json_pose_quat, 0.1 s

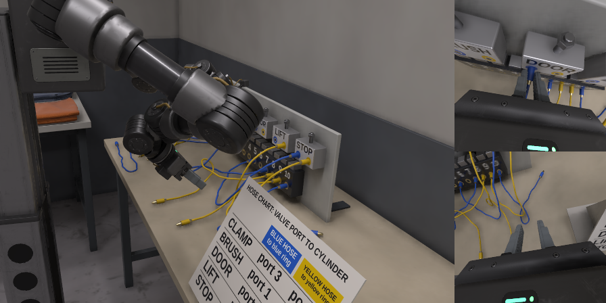R 348 -165 196, 69 13 -71, 18 -98 0, 30. L 620 243 198, 63 12 -77, 18 -98 0, 14. Base. Camera 155 -1164 687, 24 90 -37, 97 -25 3
{"right": {"position": [0.348, -0.165, 0.196], "rotation": [0.035, -0.921, -0.084, -0.380], "gripper": 0.030}, "left": {"position": [0.620, 0.243, 0.198], "rotation": [0.032, -0.936, -0.084, -0.340], "gripper": 0.014}, "base": [0.000, 0.000, 0.000]}

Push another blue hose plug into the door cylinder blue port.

{"right": {"position": [0.348, -0.166, 0.196]}, "left": {"position": [0.619, 0.243, 0.198], "rotation": [0.031, -0.936, -0.083, -0.340], "gripper": 0.027}}
